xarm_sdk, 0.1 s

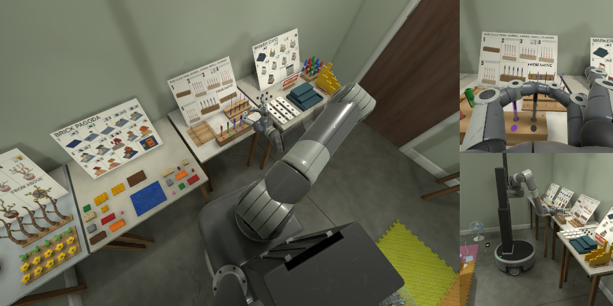R 610 -272 947, 99 17 -1, 17 -99 0, 0, tips 0 -12 157, 30 100 174, 0 5 159, -30 100 173. Base. Head -25 60. Camera 1 128 1701, 45 -21 -87, -42 -91 0
arm.set_servo_cartesian([609.8, -272.2, 947.1, -147.6, -89.5, -22.6])
arm.set_gripper_position(0)
arm.move_thumb(0.0, -11.9, 157.0)
arm.move_index(30.3, 100.4, 173.9)
arm.move_middle(0.0, 5.0, 159.2)
arm.move_ring(-30.3, 100.1, 173.3)
base.move(0.0, 0.0, 0.0)
head.move(-25.0, 59.9)

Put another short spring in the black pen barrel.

arm.set_servo_cartesian([613.0, -271.6, 948.1, -157.1, -89.5, -13.1])
arm.move_thumb(0.0, -9.6, 155.5)
arm.move_index(30.3, 101.1, 173.2)
arm.move_middle(0.0, 2.8, 157.4)
arm.move_ring(-30.3, 99.8, 173.4)
